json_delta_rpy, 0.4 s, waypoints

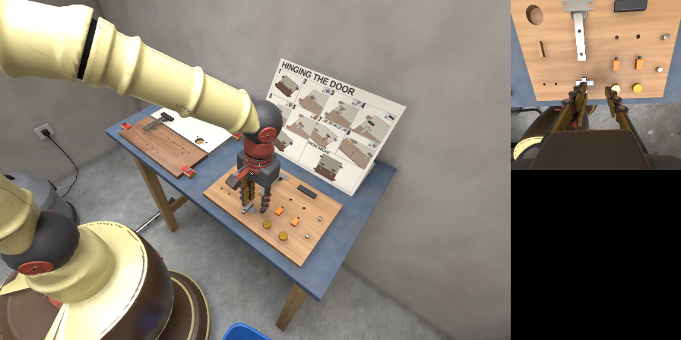R 434 -257 65, 0 1 -100, 0 -100 -1, 39. Base. Camera 127 -486 642, 52 40 -76, 63 -78 2

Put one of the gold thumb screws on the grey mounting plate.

{"arm": {"position": {"x": -8.7, "y": -49.9, "z": -12.6}, "rotation": {"roll": -0.7, "pitch": 0.1, "yaw": -0.2}, "grip": 0.30}, "base": {"forward": 0.3, "left": 0.1, "turn_left": 0.0}}
